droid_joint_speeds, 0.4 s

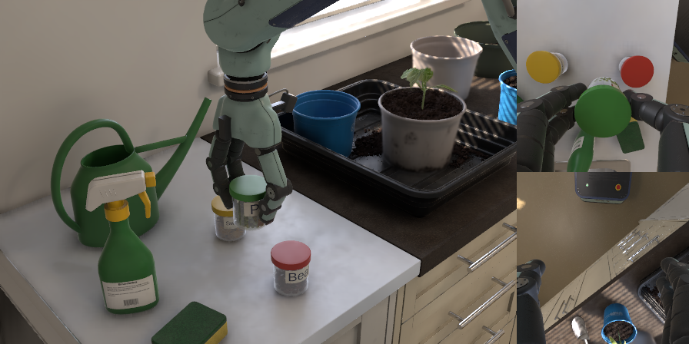R joints -33 30 5 80 -48 99 -79, 531 28 309, 0 0 -100, 0 100 0, 152, tips 0 -92 177, 15 90 178, -15 90 178. L joints 46 11 -6 95 -32 68 -20, 354 696 137, 1 0 -100, -71 -71 -1, 45, tips 0 36 176, 15 -31 178, -15 -31 178. Torso joints 542. Camera -449 607 654, 86 8 -50, 8 -100 -3

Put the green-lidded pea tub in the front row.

[0.00, 0.00, 0.00, 0.00, 0.00, 0.00, 0.00, 0.00, 0.000, 0.000, 0.000, 0.000, 0.000, 0.000, 0.000, 0.000, 0.000, -0.32, -0.17, 0.10, 0.47, -0.14, -0.21, 0.64, 0.80, 0.000, 0.000, 0.000, 0.000, 0.000, 0.000, 0.000, 0.000, 0.000, 0.000]
